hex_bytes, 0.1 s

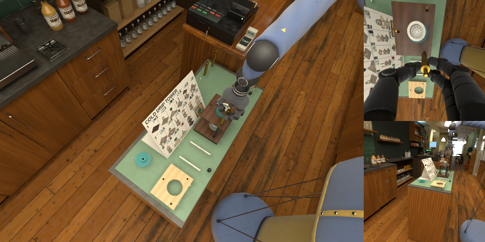R 268 746 448, 1 100 1, 82 0 -57, 6, tips 0 -17 176, 15 17 178, -15 6 177. Base. Camera 1910, 7 88 47, 100 -8 0

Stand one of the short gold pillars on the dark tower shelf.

800800800800800800FFF800800800800800800800800800800800800
